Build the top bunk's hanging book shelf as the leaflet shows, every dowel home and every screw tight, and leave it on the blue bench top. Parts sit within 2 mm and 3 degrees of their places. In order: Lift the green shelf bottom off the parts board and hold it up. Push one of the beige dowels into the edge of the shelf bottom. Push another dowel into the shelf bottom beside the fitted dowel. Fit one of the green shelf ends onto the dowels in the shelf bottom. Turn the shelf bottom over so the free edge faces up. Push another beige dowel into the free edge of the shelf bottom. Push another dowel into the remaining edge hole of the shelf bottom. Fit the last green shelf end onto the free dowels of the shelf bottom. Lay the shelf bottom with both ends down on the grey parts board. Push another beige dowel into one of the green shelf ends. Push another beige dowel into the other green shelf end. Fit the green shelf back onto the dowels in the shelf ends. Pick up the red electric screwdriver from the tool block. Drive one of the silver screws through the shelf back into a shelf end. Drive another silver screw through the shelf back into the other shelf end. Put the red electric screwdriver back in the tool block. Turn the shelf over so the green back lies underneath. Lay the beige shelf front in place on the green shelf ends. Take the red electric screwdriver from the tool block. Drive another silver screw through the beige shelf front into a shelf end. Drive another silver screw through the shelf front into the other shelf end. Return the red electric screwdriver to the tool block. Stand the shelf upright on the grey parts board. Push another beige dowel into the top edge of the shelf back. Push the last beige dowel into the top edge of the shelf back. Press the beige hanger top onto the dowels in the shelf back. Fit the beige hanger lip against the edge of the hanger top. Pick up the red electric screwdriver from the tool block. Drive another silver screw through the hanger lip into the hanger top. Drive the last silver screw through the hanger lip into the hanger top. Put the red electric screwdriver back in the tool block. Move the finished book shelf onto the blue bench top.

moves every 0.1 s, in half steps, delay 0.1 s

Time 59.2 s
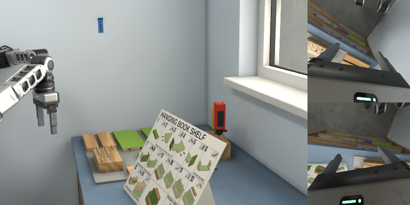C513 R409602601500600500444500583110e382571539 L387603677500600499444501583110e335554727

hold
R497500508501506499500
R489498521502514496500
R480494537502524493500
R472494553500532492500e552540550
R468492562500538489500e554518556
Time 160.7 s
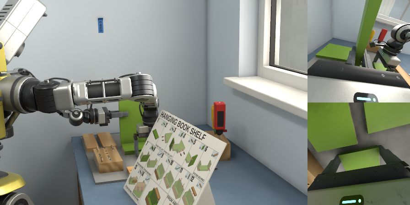C513 R494652673500600501597500525110e488569607 L469614705597500524524499403018e357575706

R501504501
hold
hold
R501500501
R501480499
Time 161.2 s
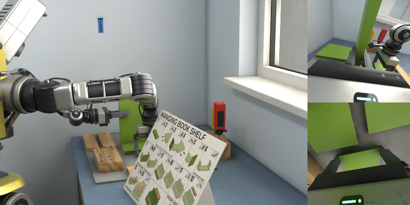C513 R494652673500600500597500524109e488569607 L469614705597500524524499403018e357575706

R501452499
R501428501
R498416504
R498406504
R498398504
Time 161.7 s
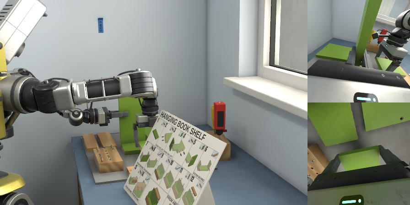C513 R494636673500600501597500524109e488564603 L469614705597500524524499403018e357575706

R497396506
R497398506499502501500e494464503
R497398506e493462507
R497398506e491464508
R497398506499500499500e490464512
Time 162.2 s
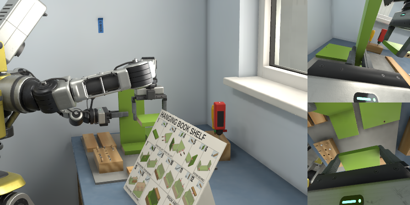C513 R493608675500600501597500524109e486555603 L469614705597500524524499403018e357575706

R497398508
R492400515
R483406526500502500500
R471420546
R459438562
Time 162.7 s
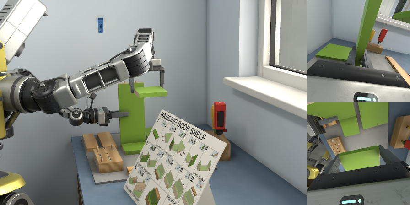C513 R490582679500600501597500522109e482544611 L469614705597500524524499403018e357575706

R450458576
R447472581
R449480580499502499500
R455488572
R470508547500500500500e471494543
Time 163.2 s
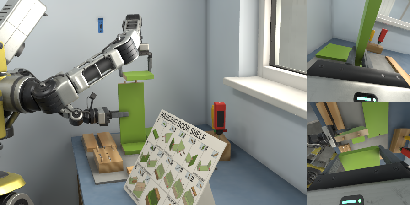C513 R477572699500600500598500522109e470539633 L469614705597500524524499403018e357575706

R488524522
R498520504
R500508500
hold
hold
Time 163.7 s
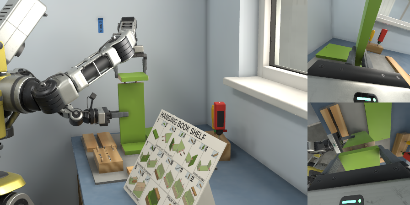C513 R474575704500600500598500522109e470539634 L469614705597500524524499403018e357575706

hold
hold
hold
hold
hold
hold
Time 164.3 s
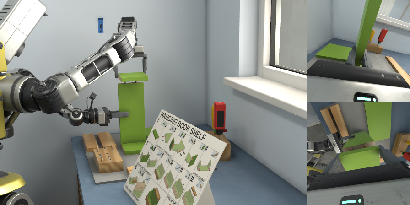C513 R474575704500600500598500522109e470539634 L469614705597500524524499403018e357575706

hold
hold
R500510503
R500520506497498500500
R498522504
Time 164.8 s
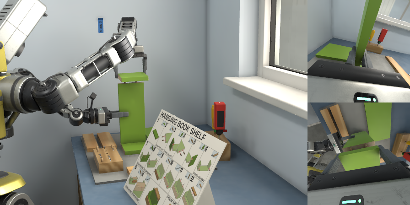C513 R474577704500600500598500522109e470540635 L469614705597500524524499403018e357575706

R500516503
R500510500
R500510500
R500514500
R501522499
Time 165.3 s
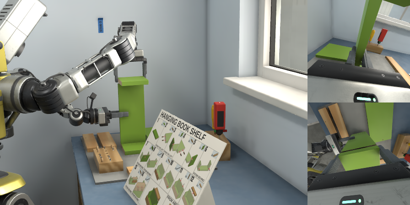C513 R474580705500600500597500523109e471541635 L469615705597500524524499403018e357575706

R501530499
R501538499
R503544500
R503550500
R503550500
